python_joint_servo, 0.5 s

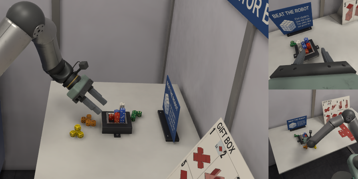R joints 43 40 36 109 -91 71 -43, 518 -303 100, 2 -80 -60, -100 -2 -1, 56. Torso joints 522. Base. Camera -645 -651 843, 86 17 -48, 24 -97 9
arm.servo_j([0.746, 0.706, 0.631, 1.909, -1.592, 1.237, -0.748])
arm.gripper.move(0.056)
torso.move(0.522)
base.move(0.000, 0.000, 0.000)

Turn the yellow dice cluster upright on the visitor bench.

arm.servo_j([0.615, 0.793, 0.618, 1.793, -1.318, 1.500, -0.588])
